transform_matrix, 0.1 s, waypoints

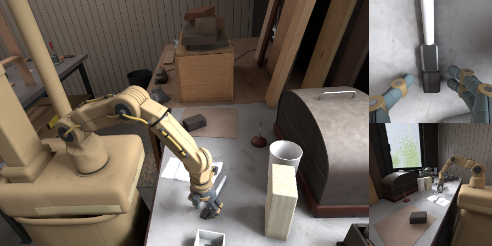R 423 -87 20, 5 11 -99, 89 -46 0, 42, tips 0 -29 122, 10 28 123, -10 28 123. Camera 436 -550 644, -9 84 -54, 99 5 -9
matrix: 0.456 0.889 0.052 0.423 0.882 -0.459 0.107 -0.087 0.119 -0.003 -0.993 0.020; gripper: 0.042; thumb: 0.000 -0.029 0.122; index: 0.010 0.028 0.123; middle: -0.010 0.028 0.123

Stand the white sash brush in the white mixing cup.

matrix: 0.455 0.889 0.054 0.422 0.882 -0.458 0.106 -0.086 0.119 -0.001 -0.993 0.011; gripper: 0.041
